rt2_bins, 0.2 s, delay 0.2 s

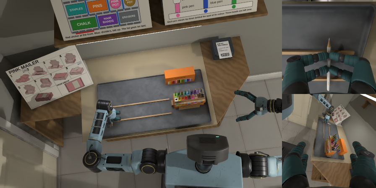R 356 -180 318, 15 88 -45, 87 10 49, 112, tips 19 -66 131, 19 66 131, -19 66 131, -19 -66 131. L 369 503 10, 0 0 -100, -16 99 0, 0, tips 19 7 108, 19 -8 108, -19 -8 107, -19 7 108. Base. Camera -169 115 1729, 38 12 -92, 6 -99 -10

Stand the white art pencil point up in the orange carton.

0 128 128 128 128 128 128 0 128 128 128 128 128 128 128 128 128 128 128 128 128 128 130 128 128 128 255 128 127 127 128 129 127 128 129 127 128 126 127 128 128 128
